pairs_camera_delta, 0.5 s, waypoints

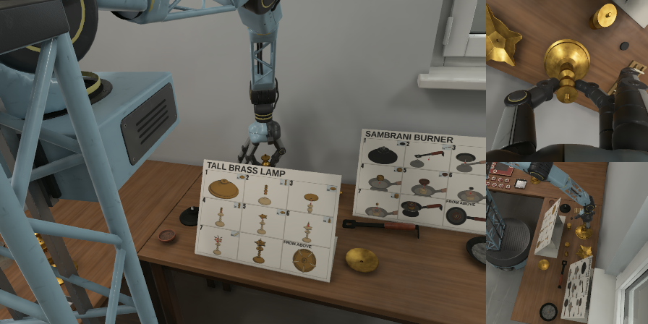R 85 3 1313, 7 86 51, -99 12 -7, 26, tips 0 -26 175, 30 103 173, 0 23 177, -30 99 175. Camera 805, -7 -86 -50

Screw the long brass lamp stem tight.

position x=+0 y=+1 z=+1 rotation rx=+2.5 ry=+28.0 rz=+16.4 grip=-15 thumb thumb_x=+0 thumb_y=+13 thumb_z=-4 index index_x=+0 index_y=+5 index_z=-3 middle middle_x=+0 middle_y=-20 middle_z=-7 ring ring_x=+0 ring_y=+0 ring_z=+0
